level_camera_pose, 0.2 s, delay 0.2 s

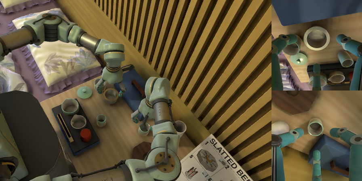R 156 861 444, 0 100 0, -60 0 80, 63, tips 0 -40 147, 34 20 146, -34 19 146. L -1 883 613, 0 100 0, 82 0 -58, 91, tips 0 54 147, 46 -27 147, -46 -27 147. Camera 1741, 11 82 57, 99 -13 0
R539715361500600500440500580063t500500500i500500500m500500500 L500721403500600500582500442091t500500500i500500500m500500500

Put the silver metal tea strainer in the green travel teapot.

R540715361499600500443500582063m501500500 L500723403500600500582500443091
